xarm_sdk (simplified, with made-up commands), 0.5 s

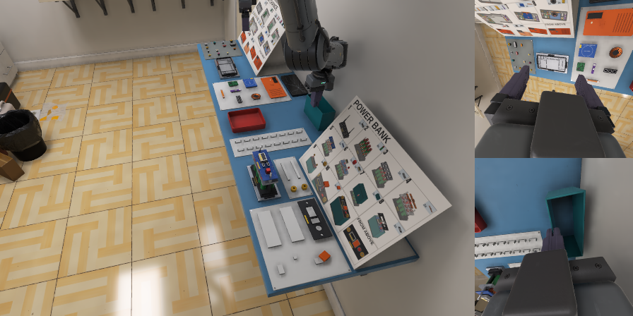R 412 -86 916, 0 0 -100, 98 -21 0, 2. L 325 329 1114, 20 30 -93, -41 -84 -35, 94. Base. Camera -316 -783 1622, 32 60 -73, 88 -48 0
right.set_servo_cartesian([412.0, -86.0, 915.6, 179.9, -0.1, 78.1])
right.set_gripper_position(17)
left.set_servo_cartesian([324.6, 329.3, 1114.0, -159.2, -2.8, -27.0])
left.set_gripper_position(850)
base.move(0.0, 0.0, 0.0)

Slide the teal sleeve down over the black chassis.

right.set_servo_cartesian([377.1, -76.2, 931.5, 179.9, -0.1, 78.1])
right.set_gripper_position(0)
left.set_servo_cartesian([324.6, 329.2, 1114.0, -159.2, -2.8, -27.0])
